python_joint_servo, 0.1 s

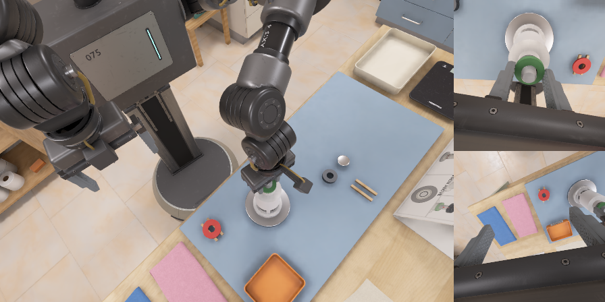R joints 140 17 -102 102 -83 47 173, 441 -124 430, 0 0 -100, 0 100 0, 110. L joints 117 9 -121 89 -64 27 -11, 562 108 212, 0 0 -100, 0 -100 0, 40. Torso joints 803. Base. Camera 737 -41 840, -44 17 -88, 57 81 -12
right.servo_j([2.439, 0.292, -1.789, 1.780, -1.455, 0.819, 3.013])
right.gripper.move(0.110)
left.servo_j([2.047, 0.150, -2.118, 1.550, -1.113, 0.479, -0.191])
left.gripper.move(0.040)
torso.move(0.803)
base.move(0.000, 0.000, 0.000)

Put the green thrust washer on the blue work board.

left.servo_j([2.071, 0.150, -2.111, 1.541, -1.130, 0.507, -0.202])
left.gripper.move(0.037)
